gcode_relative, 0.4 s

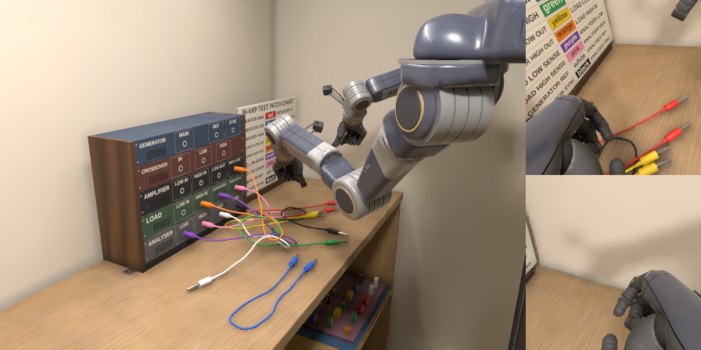R 472 -437 1007, 43 -4 -90, -8 -100 0, 12, tips 17 28 107, 17 66 108, 7 44 74, -10 41 66, -21 39 59. L 506 -234 927, -28 -25 -93, -69 72 1, 11, tips 18 -28 106, 17 -66 108, 7 -43 75, -10 -40 66, -21 -39 59. Base. Camera -5 840 1311, 49 -82 -28, -86 -51 -1

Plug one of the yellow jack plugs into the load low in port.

T1 G91 G1 X0.0 Y0.0 Z0.0 A0.0 B0.0 C0.0 S12.6
T2 G91 G1 X-14.8 Y-24.5 Z-71.6 A-2.9 B2.1 C4.5 S11.5
